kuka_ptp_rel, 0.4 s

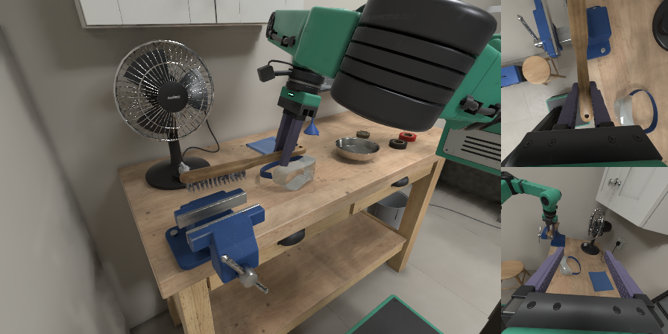R joints 40 48 -7 102 -60 76 -52, 427 -99 386, 21 96 -21, 97 -17 18, 80. L joints 42 105 -31 125 -90 99 106, 307 360 178, 4 29 -96, 99 -15 0, 21. Torso joints 730. Camera -70 666 414, 75 -46 -47, -53 -85 -3

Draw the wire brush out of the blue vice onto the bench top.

R: PTP_REL {A1 -0.13, A2 0.07, A3 0.15, A4 0.17, A5 0.05, A6 -0.02, A7 0.06}
L: PTP_REL {A1 -3.24, A2 -10.00, A3 3.41, A4 -1.57, A5 -7.08, A6 0.63, A7 -11.97}
L: GRIP(0.3)
